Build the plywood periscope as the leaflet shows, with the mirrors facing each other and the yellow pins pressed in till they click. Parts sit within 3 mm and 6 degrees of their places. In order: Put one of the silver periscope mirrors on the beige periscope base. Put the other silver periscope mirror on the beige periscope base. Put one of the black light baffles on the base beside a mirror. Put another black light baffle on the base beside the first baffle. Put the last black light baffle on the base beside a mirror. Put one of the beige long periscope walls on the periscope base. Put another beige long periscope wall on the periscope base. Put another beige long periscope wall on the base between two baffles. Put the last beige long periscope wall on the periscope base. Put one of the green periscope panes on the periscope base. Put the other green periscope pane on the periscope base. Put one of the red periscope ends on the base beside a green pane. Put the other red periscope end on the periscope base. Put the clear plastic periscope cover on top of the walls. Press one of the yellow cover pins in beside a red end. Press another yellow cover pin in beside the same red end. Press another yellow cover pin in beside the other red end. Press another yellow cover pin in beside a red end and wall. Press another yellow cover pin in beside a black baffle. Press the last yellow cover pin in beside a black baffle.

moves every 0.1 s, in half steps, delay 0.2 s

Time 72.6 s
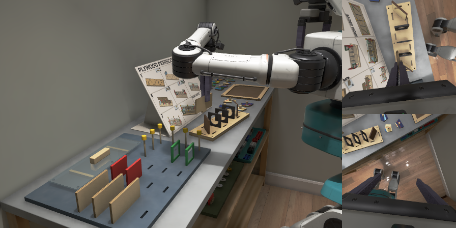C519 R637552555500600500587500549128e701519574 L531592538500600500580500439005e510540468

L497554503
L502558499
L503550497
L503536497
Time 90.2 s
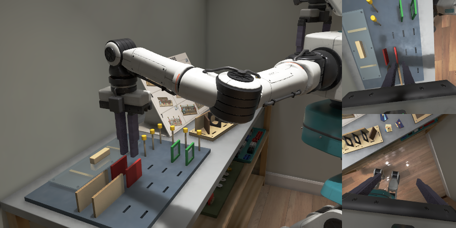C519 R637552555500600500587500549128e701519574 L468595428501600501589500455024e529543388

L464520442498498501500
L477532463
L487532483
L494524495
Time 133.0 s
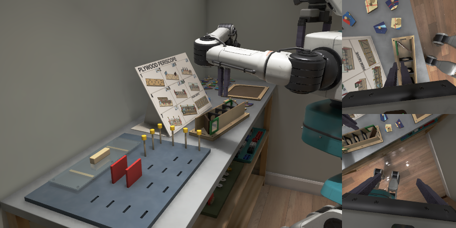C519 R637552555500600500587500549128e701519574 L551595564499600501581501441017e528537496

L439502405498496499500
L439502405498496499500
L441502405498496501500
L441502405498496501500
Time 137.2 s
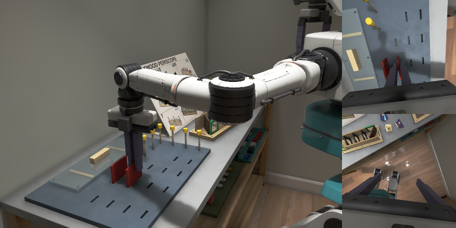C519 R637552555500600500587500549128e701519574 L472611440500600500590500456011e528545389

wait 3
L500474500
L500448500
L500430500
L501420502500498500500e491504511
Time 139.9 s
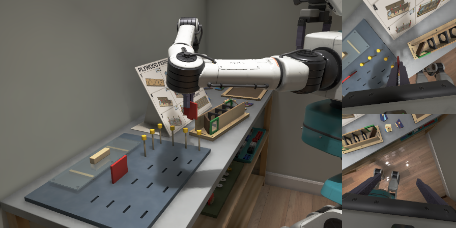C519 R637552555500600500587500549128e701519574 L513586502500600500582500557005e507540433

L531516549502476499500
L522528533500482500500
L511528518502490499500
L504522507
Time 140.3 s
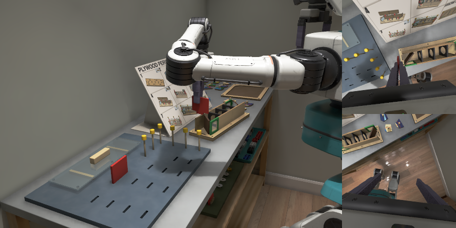C519 R637552555500600500587500549128e701519574 L523587518500600500564500577005e506539447

L501512502
hold
hold
hold
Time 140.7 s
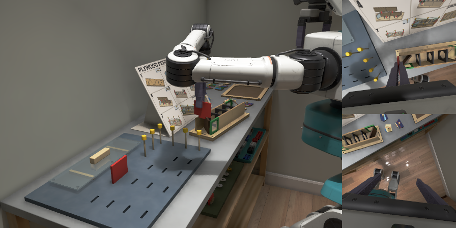C519 R637552555500600500587500549128e701519574 L524592520500600500561500580005e506541449

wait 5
L499518498
L499538496
L499554498
L501556502
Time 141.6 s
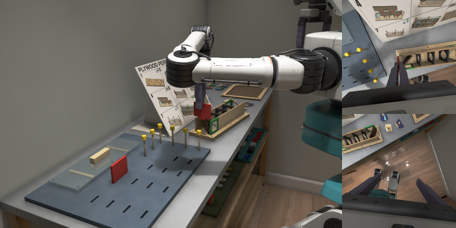C519 R637552555500600500587500549128e701519574 L524595520500600500561500579005e506541448

L502548501
L502538501
L501526502500498500500e499502498
L500520500
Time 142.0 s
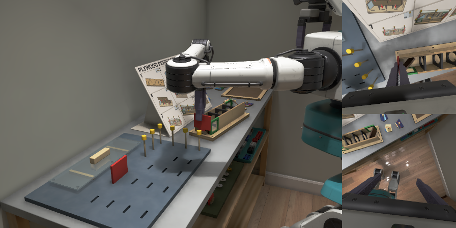C519 R637552555500600500587500549128e701519574 L524605520500600500561500579005e506545447

L501516502
L500516500
L500508500
hold
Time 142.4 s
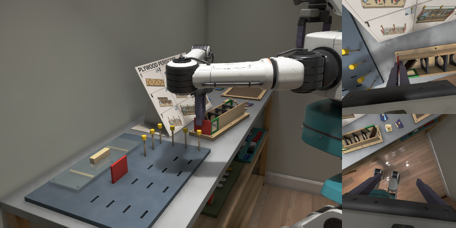C519 R637552555500600500587500549128e701519574 L525610520500600500560500580005e506546447

hold
L500504500500500500514
L500504500500500500508
hold
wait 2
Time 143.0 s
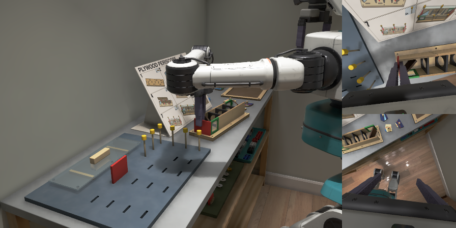C519 R637552555500600500587500549128e701519574 L525610520500600500560500580007e506546447

hold
hold
hold
L500478500
L499452498500502500500
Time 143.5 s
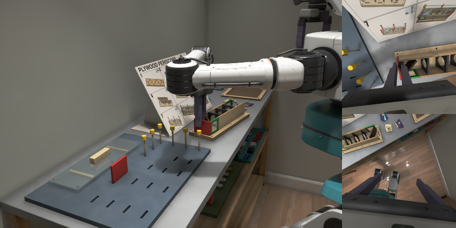C519 R637552555500600500587500549128e701519574 L525611520500600500560500580013e506547447

L494434493500504500500
L484430482500510500505
L465450458500520500500
L446476435498532501503
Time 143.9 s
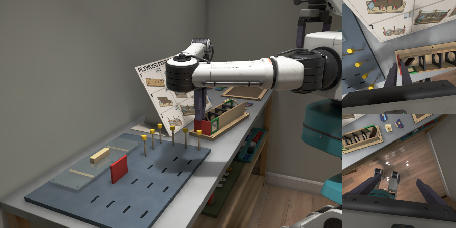C519 R637552555500600500587500549128e701519574 L524602519500600500561500579013e506544447

L438492422498538501500
L436498423500538500504
L436500423500538500500
L436502423498538501500
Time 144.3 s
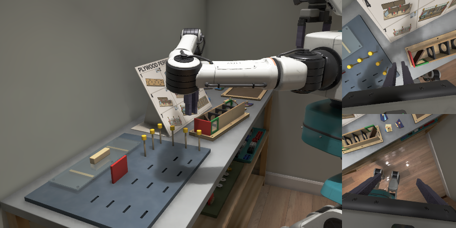C519 R637552555500600500587500549128e701519574 L514595507500600500577500564018e507543434

L436502423498538501500
L437500425498538501500
L437498425500538500500
L436500423500538500503
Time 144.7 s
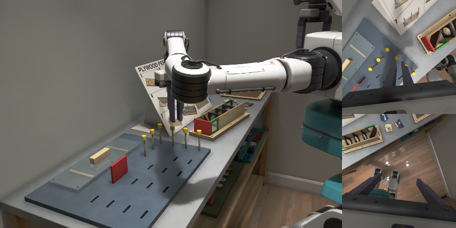C519 R637552555500600500587500549128e701519574 L500595490500600500592500540017e510543417

L438500422498538501500
L436500423498540501500
L436500423499540502500e518504468
L436500423501538502503e515506473
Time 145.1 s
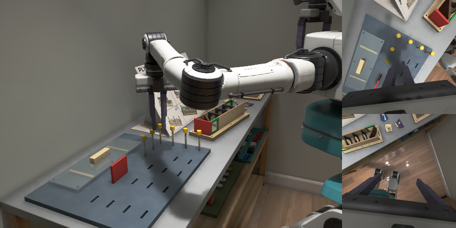C519 R637552555500600500587500549128e701519574 L486595473501600500599499512020e515543406

L437500425500538500500e511504480
L438500424498538501500e508500485
L441502427499536502500e505500490
L448506436499532502500e501500496
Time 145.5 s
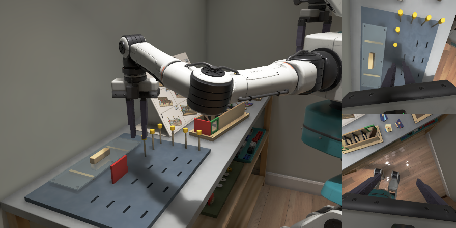C519 R637552555500600500587500549128e701519574 L472595457501600501599500483023e519543400

L459520452498526501500e501502498
L472532469498518501500
L485532484
L494524493501502502500
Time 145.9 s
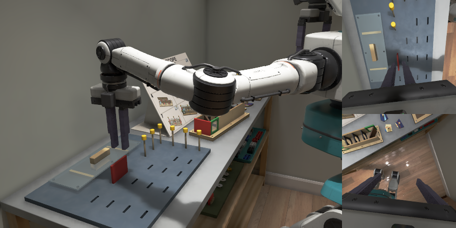C519 R637552555500600500587500549128e701519574 L462596444500600500593500462023e520544399

L499514498
hold
hold
hold
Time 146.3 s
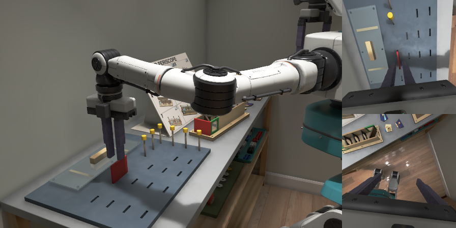C519 R637552555500600500587500549128e701519574 L459602440500600500590500457023e520544398

hold
L500518500
L500536500
L500542500
L500538500
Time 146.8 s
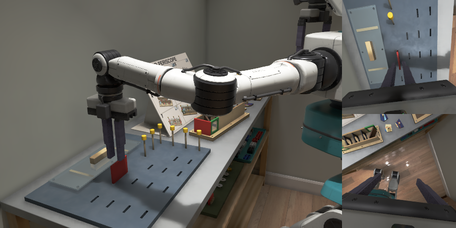C519 R637552555500600500587500549128e701519574 L459603441500600500590500457023e520544398

L500522500
hold
L500500500
L500500500500500500477
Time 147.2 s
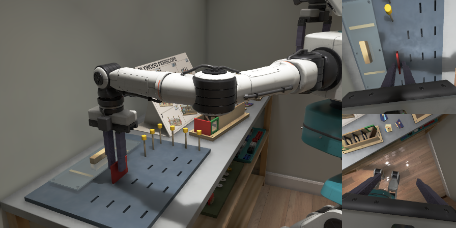C519 R637552555500600500587500549128e701519574 L459611441500600500590500457023e521544398

hold
hold
hold
hold
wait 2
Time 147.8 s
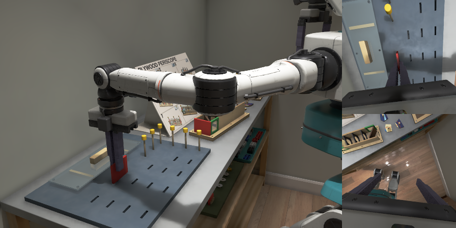C519 R637552555500600500587500549128e701519574 L459611441500600500590500457006e521544398

hold
L500474500
L500448500
L500426500
L501416504
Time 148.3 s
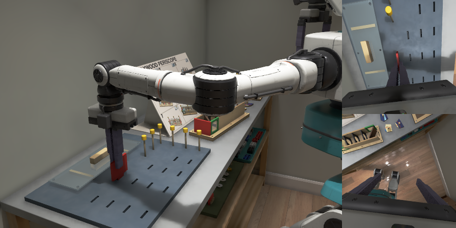C519 R637552555500600500587500549128e701519574 L459607441500600500590500457005e521543398

L513416515498496501500
L528426533498490499500
L548454557499484498500
L563484575500478500500
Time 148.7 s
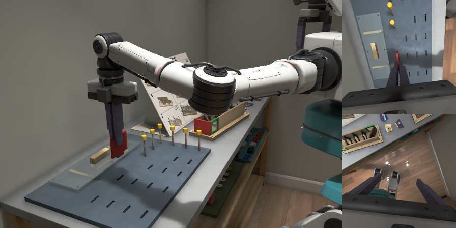C519 R637552555500600500587500549128e701519574 L460592442499600500591501458005e519543399

L571498586500476500500
L573500587501476498500
L573502587501476498500
L573502587501476498500
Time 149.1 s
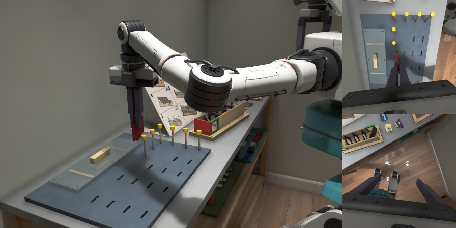C519 R637552555500600500587500549128e701519574 L472585457499600499596501472005e518543402

L573502587501476498500
L573500587502476499500
L573500587502474499500e477496557
Re502498499 L573500587501474498500e479492562
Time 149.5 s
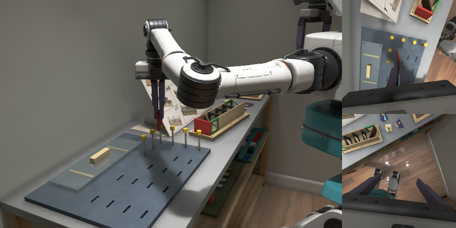C519 R637552555500600500587500549128e701519574 L490586478499600499600500492005e514543409

L573500587501476498500e479490571
L573500585502476499500
L573502585500474500500
L573500585500474500500
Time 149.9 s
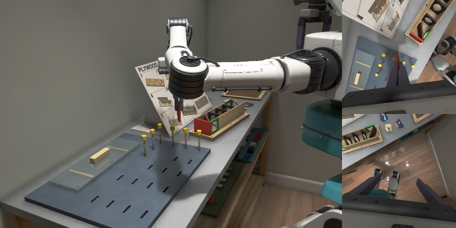C519 R637552555500600500587500549128e701519574 L506586497500600500599500511005e509541423

L571500586502476499500
L571500586502476499500
L573500585502476499500e508486593
L573500587502476499500
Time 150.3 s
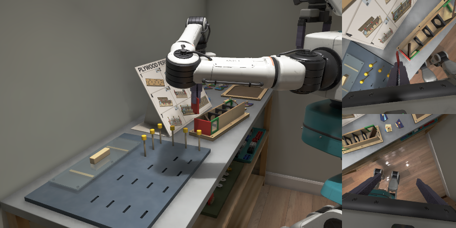C519 R637552555500600500587500549128e701519574 L522586515500600499596501529005e506540443

L571498586502474499500
L571500586502474499500
L573500585502476499500e537478593
L573500585502476499500e545470589
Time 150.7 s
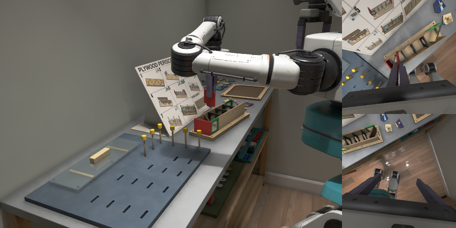C519 R637552555500600500587500549128e701519574 L538586534500600499588500547005e510538465

L573500587502476499500e552474587
L571500586502476501500e557486583
L571500586502476501500
L570500584502476499500
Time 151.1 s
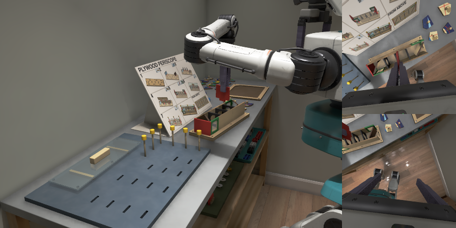C519 R637552555500600500587500549128e701519574 L554586553500600499578500562005e519533485

L567502579502478499500
L559502573502480501500
L546514558502484501500
L531526541502490499500
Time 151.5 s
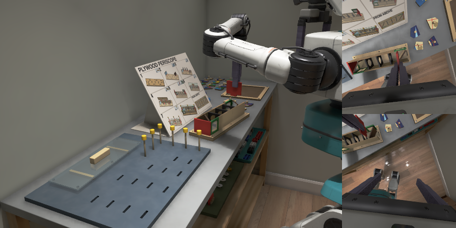C519 R637552555500600500587500549128e701519574 L569586570500600499566501575005e535531502

L514530521502494499500
L504524507
L501512502
hold
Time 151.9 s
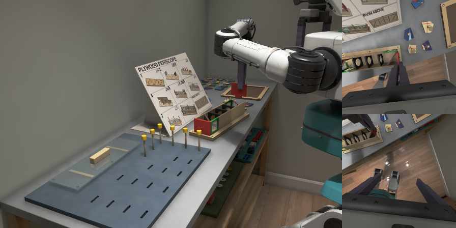C519 R637552555500600500587500549128e701519574 L575590578500600499560501580005e546533510

hold
hold
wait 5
L502518501
L503538503
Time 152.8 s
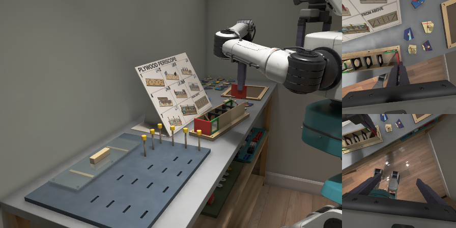C519 R637552555500600500587500549128e701519574 L575592578500600500560500580005e545534510

L501552502
L499556498
L497550497
L498536499
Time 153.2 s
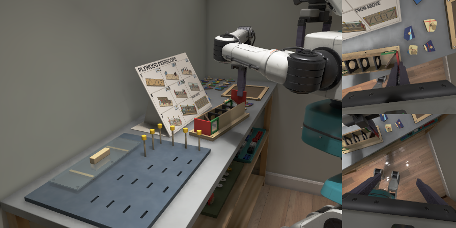C519 R637552555500600500587500549128e701519574 L575600578500600500560501580005e545537510

L500524500
L502520499
L500518500
L500516500
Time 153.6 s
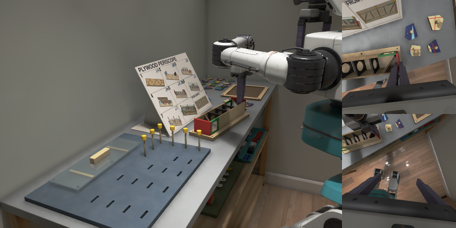C519 R637552555500600500587500549128e701519574 L575607578500600500560500580005e544541510

hold
hold
L500504500500500500514
L500504500500500500508
hold
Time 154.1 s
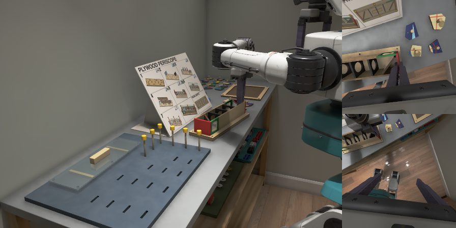C519 R637552555500600500587500549128e701519574 L575610578500600500560500580005e544543510

hold
hold
hold
hold
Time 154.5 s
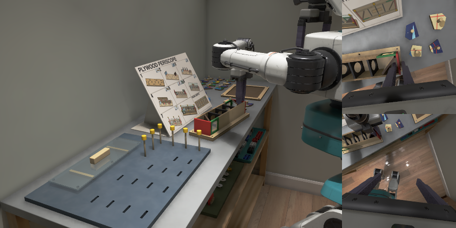C519 R637552555500600500587500549128e701519574 L575611578500600500560500580015e544543510

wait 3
L500476500
L498452499
L491434492500504500500
L483430478500508500503
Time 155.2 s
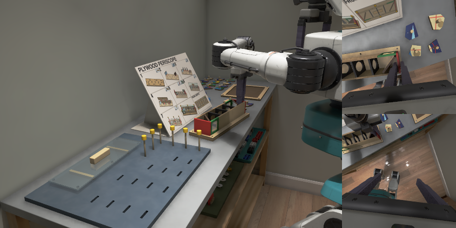C519 R637552555500600500587500549128e701519574 L575607578500600500560500580013e544542510

L459450453500514500500
L438478429500520500505
L426494417499524498500
L425498413498524499506
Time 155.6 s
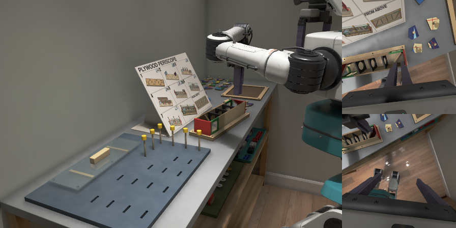C519 R637552555500600500587500549128e701519574 L568595571499600501567500575013e538536505

L425502413498526501500
L424502416498526501500
L420502417498526499500
L420502417498526499504
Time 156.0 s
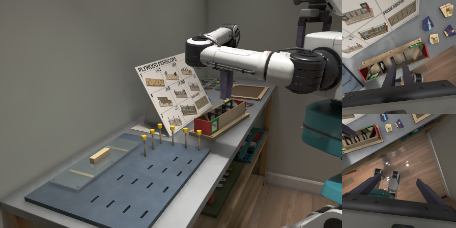C519 R637552555500600500587500549128e701519574 L554594555500600501578500563020e520536487

L420502417498524501500
L418502420498524501500
L417502422498526501500
L418500424498526501505
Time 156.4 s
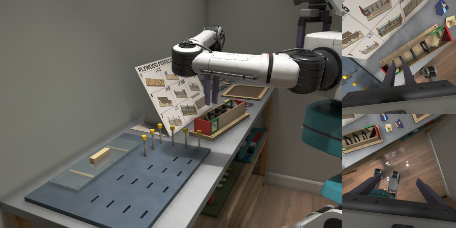C519 R637552555500600500587500549128e701519574 L535595534500600501589500545024e510538466

L416500426498526501500
L414500427498524501500
L412500428498524501500e502500420
L412500428498526501504
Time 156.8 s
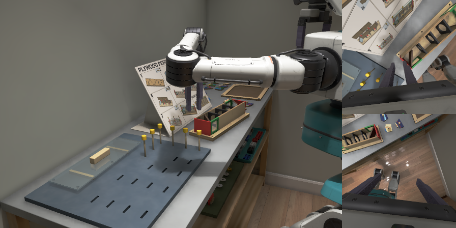C519 R637552555500600500587500549128e701519574 L516595518500600501597500526029e506541446

L411500430498526501500
L410500433498526501500
L410500433500526500500
L408500433501526502505
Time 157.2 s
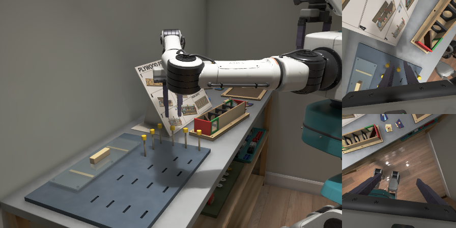C519 R637552555500600500587500549128e701519574 L499595504500600500600500510033e507541431

L406500436499526502500
L407500437498526501500
L406500440498524501500
L404500441501524502504
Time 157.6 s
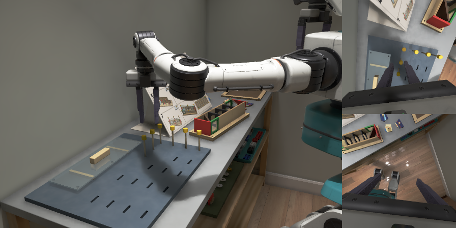C519 R637552555500600500587500549128e701519574 L476595488501600500599499488038e509542422

L404500442501526502500
L404502442499526502500
L410508449499524502500e494488537
L421514456499520502500
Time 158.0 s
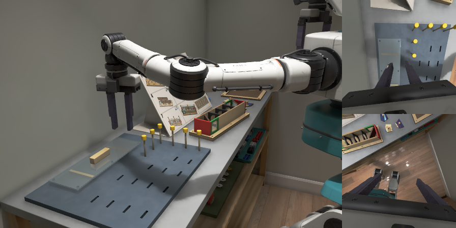C519 R637552555500600500587500549128e701519574 L456595475501600500595499470042e509542423

L444528471499514504500
L471546486499508504505
L488542495
L496528499
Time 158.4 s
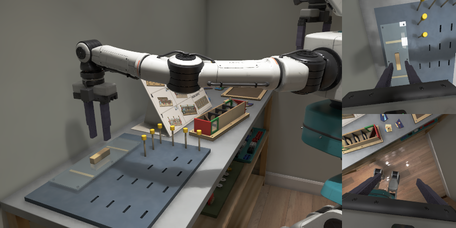C519 R637552555500600500587500549128e701519574 L441600466501600500591499458042e507541431

L499512502
L501504502500500500497
L501500502
hold
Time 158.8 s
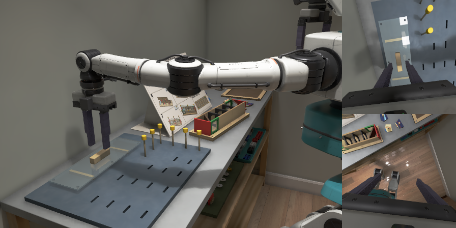C519 R637552555500600500587500549128e701519574 L441605466500600500590500457047e507543431

hold
hold
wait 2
L499520498
L498540499
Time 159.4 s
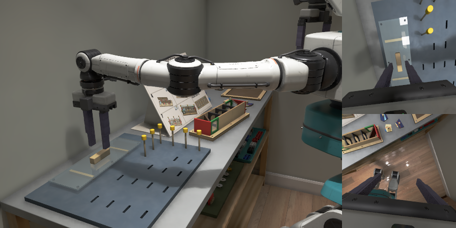C519 R637552555500600500587500549128e701519574 L441605466500600500590500457044e507543431

L499548498
L500540500
L500524500
hold
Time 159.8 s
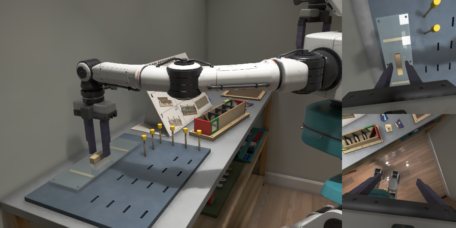C519 R637552555500600500587500549128e701519574 L440613466500600500590500457044e507545431

hold
L500500500500500500460
L500500500500500500460
L500500500500500500460
L500500500500500500464
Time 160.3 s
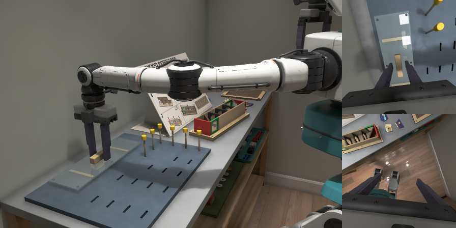C519 R637552555500600500587500549128e701519574 L440615466500600500590500457044e507546431

hold
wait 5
L500474500
L500448500
L502424499
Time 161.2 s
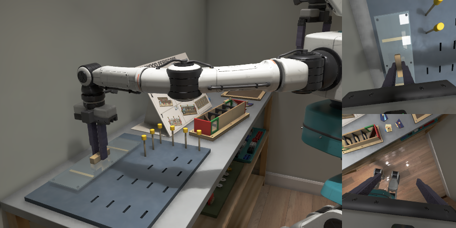C519 R637552555500600500587500549128e701519574 L440615466500600500590500457020e507546431

L510416499
L538428493500502500500
L566448485
L589472478500504500500
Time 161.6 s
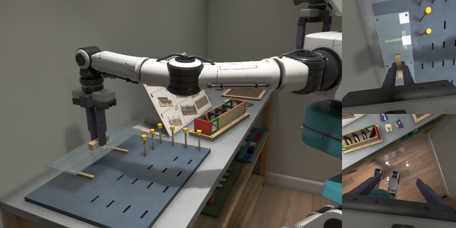C519 R637552555500600500587500549128e701519574 L441603466500600500590500457020e507542431

L603492481
L611500487501504496500
L611500495501504496500
L610500508501504496500
